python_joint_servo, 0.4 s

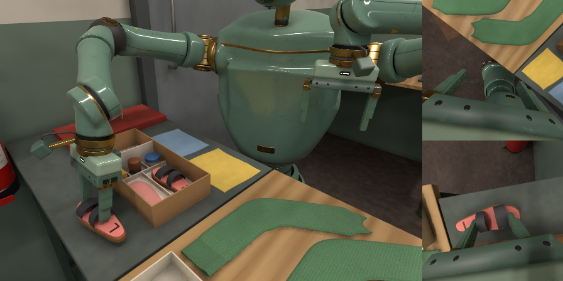R joints -55 146 59 80 120 -80 87, 659 -257 48, 20 -7 -98, -36 -93 0, 63. L joints 136 46 -91 133 -97 111 -129, 370 162 183, 0 0 -100, 0 -100 0, 110. Torso joints 178. Base. Camera 954 105 414, -82 -32 -47, -36 93 0
right.servo_j([-0.959, 2.547, 1.026, 1.404, 2.103, -1.390, 1.513])
right.gripper.move(0.063)
left.servo_j([2.379, 0.808, -1.588, 2.317, -1.693, 1.940, -2.259])
left.gripper.move(0.110)
torso.move(0.178)
base.move(0.000, 0.000, 0.000)

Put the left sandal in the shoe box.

right.servo_j([-0.828, 2.521, 1.029, 1.493, 2.205, -1.504, 1.614])
right.gripper.move(0.057)
left.servo_j([2.371, 0.808, -1.593, 2.319, -1.698, 1.934, -2.256])
torso.move(0.180)
